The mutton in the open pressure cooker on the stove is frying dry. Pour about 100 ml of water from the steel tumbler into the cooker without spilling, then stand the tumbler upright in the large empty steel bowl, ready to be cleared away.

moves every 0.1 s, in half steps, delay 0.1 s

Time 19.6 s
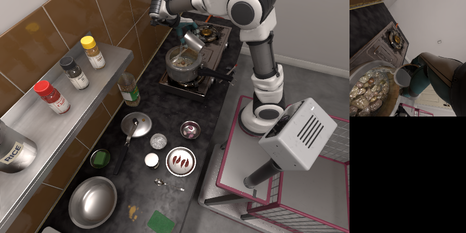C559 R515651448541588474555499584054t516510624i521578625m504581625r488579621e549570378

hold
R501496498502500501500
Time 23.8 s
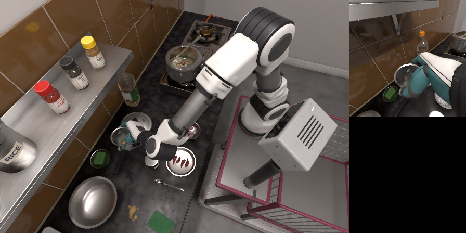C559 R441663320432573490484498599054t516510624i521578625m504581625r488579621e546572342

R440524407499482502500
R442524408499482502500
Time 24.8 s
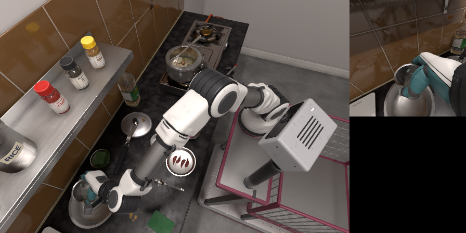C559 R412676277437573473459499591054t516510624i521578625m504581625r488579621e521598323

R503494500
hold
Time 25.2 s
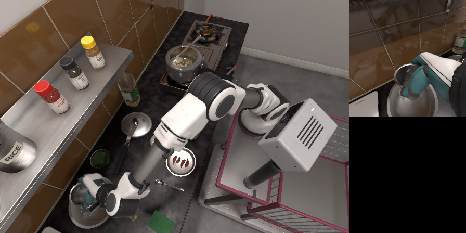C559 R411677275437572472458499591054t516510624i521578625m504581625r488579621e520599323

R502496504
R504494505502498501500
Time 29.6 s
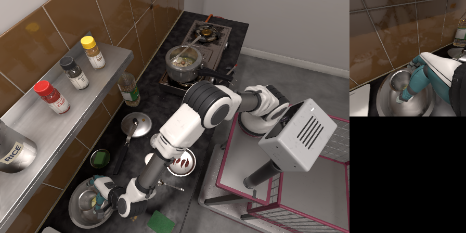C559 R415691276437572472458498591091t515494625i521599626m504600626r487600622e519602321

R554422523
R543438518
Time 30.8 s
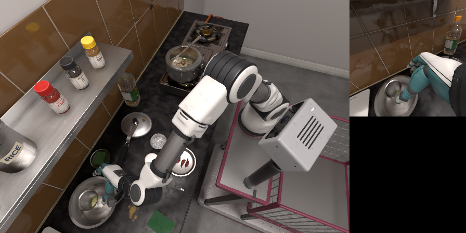C559 R427674282437572472458498591091t515494625i521599626m504600626r487600622e530587328

hold
hold
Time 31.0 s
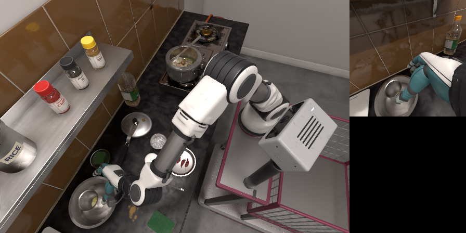C559 R427674282437572472458498591091t515494625i521599626m504600626r487600622e530587328

hold
hold
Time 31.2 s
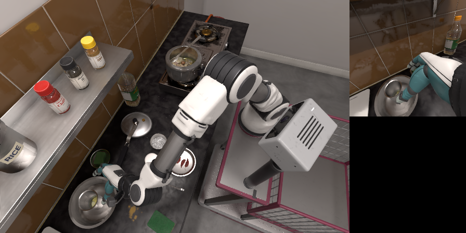C559 R427674282437572472458498591091t515494625i521599626m504600626r487600622e530587328

hold
hold
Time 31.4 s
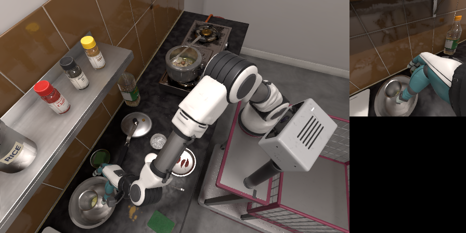C559 R427674282437572472458498591091t515494625i521599626m504600626r487600622e530587328

hold
hold
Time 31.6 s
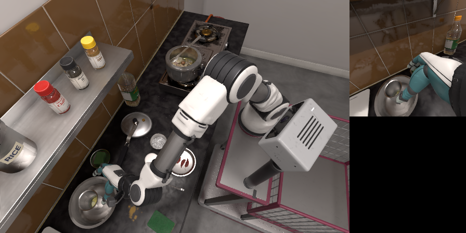C559 R427674282437572472458498591091t515494625i521599626m504600626r487600622e530587328

hold
hold
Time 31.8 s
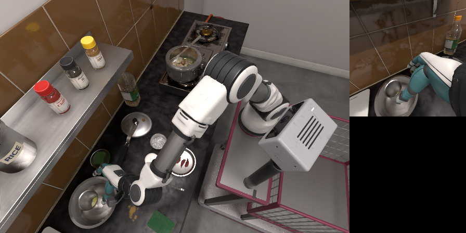C559 R427674282437572472458498591091t515494625i521599626m504600626r487600622e530587328

hold
hold
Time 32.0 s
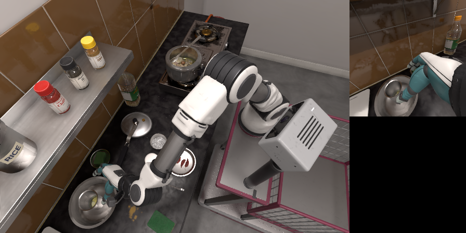C559 R427674282437572472458498591091t515494625i521599626m504600626r487600622e530587328

hold
hold
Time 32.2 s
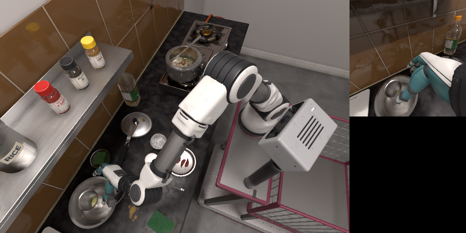C559 R427674282437572472458498591091t515494625i521599626m504600626r487600622e530587328

hold
hold
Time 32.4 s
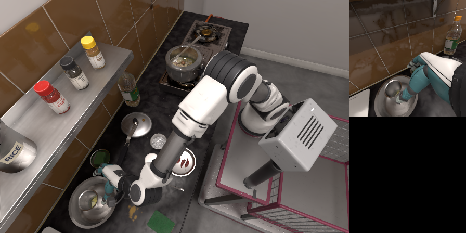C559 R427674282437572472458498591091t515494625i521599626m504600626r487600622e530587328

hold
hold
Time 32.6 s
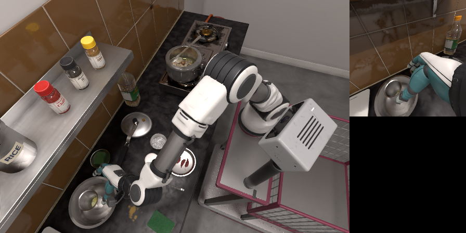C559 R427674282437572472458498591091t515494625i521599626m504600626r487600622e530587328

hold
hold
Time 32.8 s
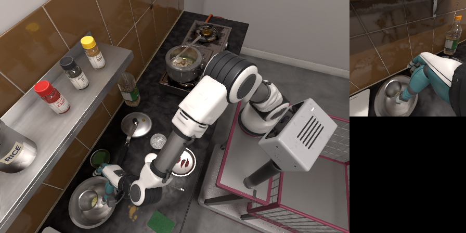C559 R427674282437572472458498591091t515494625i521599626m504600626r487600622e530587328

hold
hold
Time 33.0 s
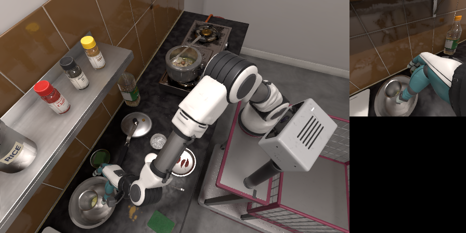C559 R427674282437572472458498591091t515494625i521599626m504600626r487600622e530587328

done
